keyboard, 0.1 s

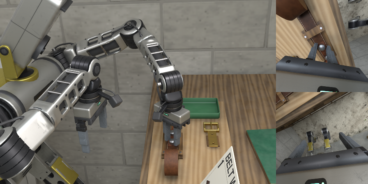R -155 603 852, 0 100 0, -31 0 -95, 110. L 67 722 980, 0 100 0, -69 0 73, 30. Camera 764, -3 48 87, 100 6 0

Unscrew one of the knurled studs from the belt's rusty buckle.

L> w1 e13
